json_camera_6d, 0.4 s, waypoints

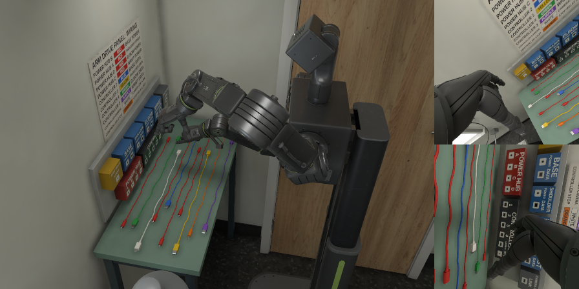R -121 -18 1662, -24 14 96, -94 20 -26, 61, tips 13 -11 103, 13 89 104, 5 36 63, -9 34 55, -18 32 50. L -130 -29 1160, 0 80 60, 98 11 -16, 61, tips 13 11 103, 13 -89 104, 5 -36 63, -9 -33 56, -18 -32 50. Base. Camera 1975, 0 -80 -60
{"right": {"position": [-0.121, -0.018, 1.662], "rotation": [0.230, 0.970, -0.082, -0.943, 0.201, -0.263], "gripper": 0.061, "thumb": [0.013, -0.011, 0.103], "index": [0.013, 0.089, 0.104], "middle": [0.005, 0.036, 0.063], "ring": [-0.009, 0.034, 0.055], "little": [-0.018, 0.032, 0.050]}, "left": {"position": [-0.130, -0.029, 1.160], "rotation": [0.191, -0.589, 0.785, 0.982, 0.111, -0.155], "gripper": 0.061, "thumb": [0.013, 0.011, 0.103], "index": [0.013, -0.089, 0.104], "middle": [0.005, -0.036, 0.063], "ring": [-0.009, -0.033, 0.056], "little": [-0.018, -0.032, 0.050]}, "base": [0.000, 0.000, 0.000]}

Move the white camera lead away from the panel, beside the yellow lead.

{"right": {"position": [-0.120, -0.018, 1.661], "rotation": [0.229, 0.970, -0.081, -0.944, 0.201, -0.263], "gripper": 0.061, "thumb": [0.013, -0.010, 0.103], "index": [0.013, 0.089, 0.104], "middle": [0.005, 0.036, 0.063], "ring": [-0.009, 0.034, 0.055], "little": [-0.018, 0.032, 0.051]}, "left": {"position": [-0.129, -0.029, 1.159], "rotation": [0.191, -0.590, 0.784, 0.982, 0.112, -0.154], "gripper": 0.061, "thumb": [0.013, 0.010, 0.103], "index": [0.013, -0.089, 0.104], "middle": [0.005, -0.036, 0.063], "ring": [-0.009, -0.034, 0.056], "little": [-0.018, -0.032, 0.051]}, "base": [0.015, -0.006, -0.107]}
